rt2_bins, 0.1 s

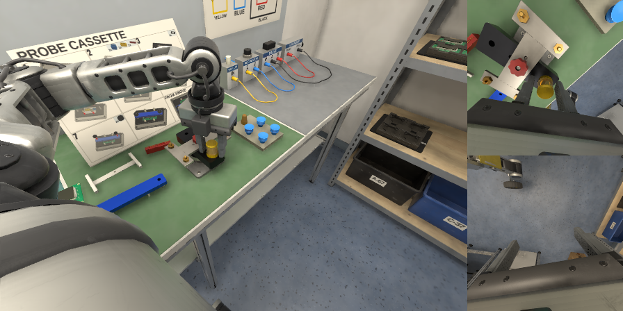R 351 -370 206, 0 0 -100, 97 24 0, 110. L 360 300 81, 0 0 -100, 29 -96 1, 41. Base. Head 36 46. Camera 105 48 425, 56 41 -72, 59 -80 0

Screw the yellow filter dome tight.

0 128 128 128 128 128 128 0 128 128 128 128 128 170 161 128 128 128 128 128
